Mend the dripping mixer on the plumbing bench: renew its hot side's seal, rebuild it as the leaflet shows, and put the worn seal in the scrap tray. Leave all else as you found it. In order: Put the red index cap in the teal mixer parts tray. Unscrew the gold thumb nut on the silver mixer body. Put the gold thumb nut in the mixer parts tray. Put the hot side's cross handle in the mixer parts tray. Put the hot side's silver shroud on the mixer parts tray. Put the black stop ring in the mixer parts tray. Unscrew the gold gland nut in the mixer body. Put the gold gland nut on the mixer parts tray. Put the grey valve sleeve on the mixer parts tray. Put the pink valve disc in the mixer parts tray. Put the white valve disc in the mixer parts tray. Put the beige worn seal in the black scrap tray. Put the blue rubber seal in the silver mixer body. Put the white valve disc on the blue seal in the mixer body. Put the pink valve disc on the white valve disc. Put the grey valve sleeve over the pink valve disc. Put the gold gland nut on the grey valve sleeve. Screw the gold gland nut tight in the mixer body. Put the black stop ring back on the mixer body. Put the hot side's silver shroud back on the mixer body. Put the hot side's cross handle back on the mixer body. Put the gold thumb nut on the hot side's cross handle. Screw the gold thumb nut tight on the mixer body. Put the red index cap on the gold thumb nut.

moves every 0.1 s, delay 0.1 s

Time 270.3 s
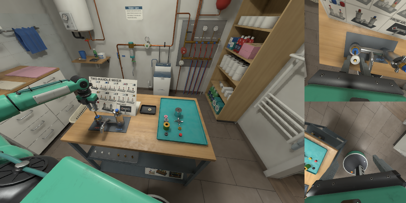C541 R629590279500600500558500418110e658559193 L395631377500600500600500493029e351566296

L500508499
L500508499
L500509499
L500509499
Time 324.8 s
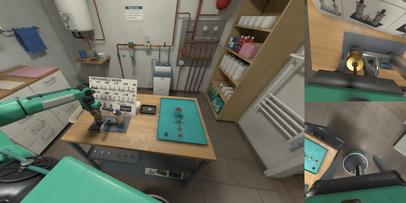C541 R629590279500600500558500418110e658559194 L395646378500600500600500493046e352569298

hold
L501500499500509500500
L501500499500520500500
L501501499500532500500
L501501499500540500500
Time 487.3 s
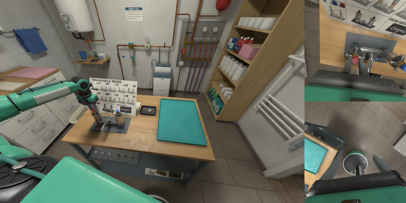C541 R629593279500600500558500418110e657559193 L395632377500600500600500492021e351565296

L501502499
hold
L500503499
hold
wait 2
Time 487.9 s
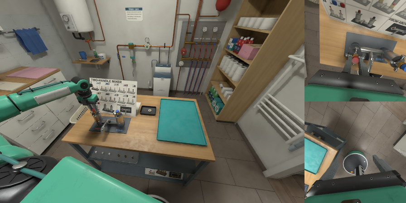C541 R629593279500600500558500418110e657559193 L394632378500600501600500492021e351566296

hold
L500502499
L500501499
L500500499
L500499499
L500498499
hold
L500497499
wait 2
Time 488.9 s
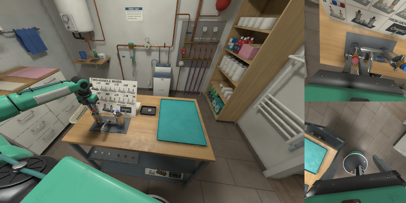C541 R629593279500600500558500418110e657559193 L395632377500600500600500492021e351565296

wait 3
L500500499
L500501499
hold
L500501499
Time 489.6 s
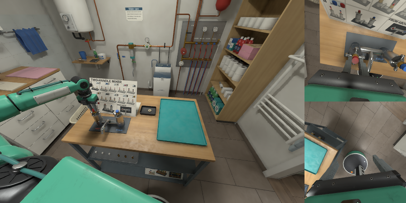C541 R629593279500600500558500418110e657559193 L395632377500600500600500492021e351565296

hold
L499501498
hold
hold
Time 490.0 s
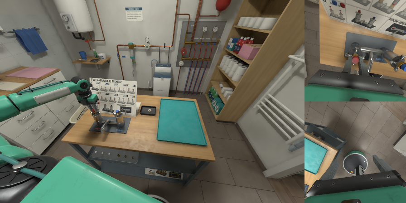C541 R629593279500600500558500418110e657559193 L394632377500600501600500492021e350565296

L500501499
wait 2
L500502499
L500503499
L499504499
L500506499
hold
L500507499
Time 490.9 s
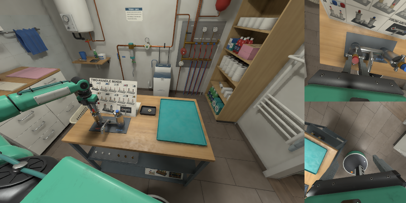C541 R629593279500600500558500418110e657559193 L394633378500600501600500493021e350566296

hold
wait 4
L500503499
L500501499
L500499499
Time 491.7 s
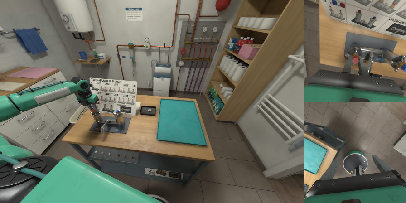C541 R629593279500600500558500418110e657559193 L394633378500600500600500492021e351566296

L500498499
L500497499
hold
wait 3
L500499499
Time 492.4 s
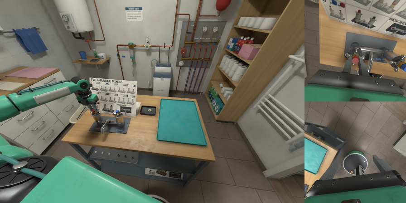C541 R629593279500600500558500418110e658559193 L395632377500600500600500492021e351565296

L500500499500500500523
hold
hold
hold
hold
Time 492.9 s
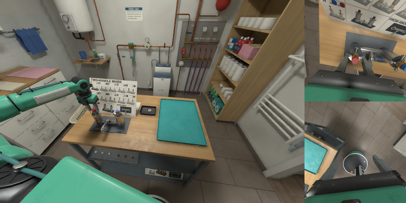C541 R629593279500600500558500418110e657559193 L394633377500600500600500492044e351566296

hold
L500495499
L500490499
L500483499
L500478498
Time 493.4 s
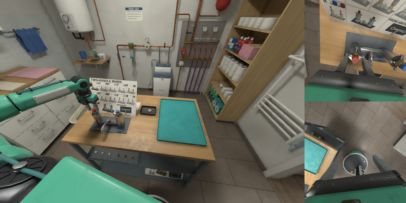C541 R629593279500600500558500418110e657559193 L395631377500600500600500492044e351565296

L500476499
L500476498
L499475495
L499474490
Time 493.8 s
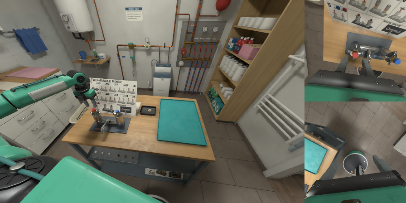C541 R629593279500600500558500418110e657559193 L394621377500600500600500492044e350564295

L499477481
L498483473
L498488468e492489476
L498490467
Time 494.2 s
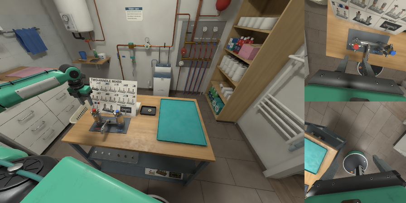C541 R629593279500600500558500418110e657559193 L394612370500600500600500492044e348560289

L498489468
L497488469
L497490469e495488474
L498492471
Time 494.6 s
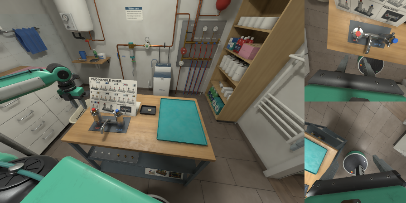C541 R629591279500600500558500418110e658559193 L393607357500600500600500492044e345552277

L499494478
L499496486
L499498494
hold
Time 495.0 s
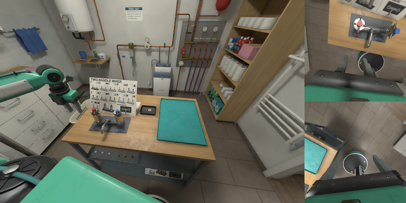C541 R629592279500600500558500418110e658559194 L392605348500600500600500492044e344549269

hold
hold
hold
hold
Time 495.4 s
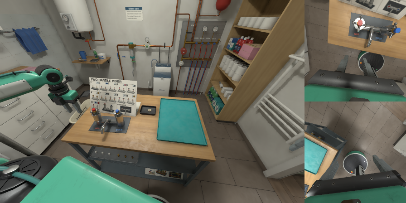C541 R629592279500600500558500418110e658559193 L392605347500600500600500492044e344549268

hold
hold
hold
hold
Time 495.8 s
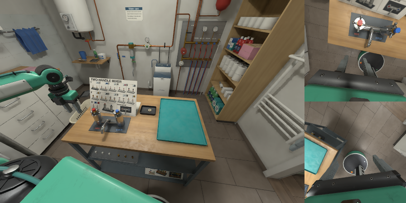C541 R629592279500600500558500418110e658559193 L392605347500600500600500492044e344549268

hold
hold
hold
hold
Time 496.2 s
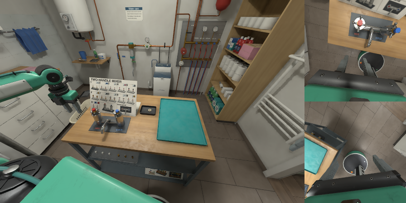C541 R629592279500600500558500418110e658559193 L392605347500600500600500492044e344549268

done
